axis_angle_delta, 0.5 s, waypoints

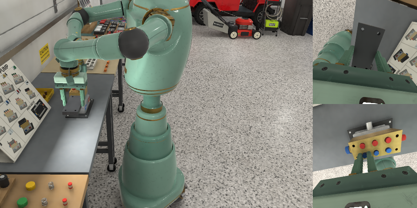R 384 50 996, 0 0 -100, -22 -98 0, 13. L 398 320 1053, 0 0 -100, 98 -21 0, 58. Base. Camera 331 1276 1567, -24 -84 -49, -97 25 4

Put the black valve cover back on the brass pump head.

right position: 0.0 0.0 -0.3; rotation: 0.93 -0.35 -0.11 0.1; gripper: 0.8
left position: 0.0 0.0 0.1; rotation: -0.14 -0.98 -0.11 0.1; gripper: 3.3
base: 0.0 0.0 0.0
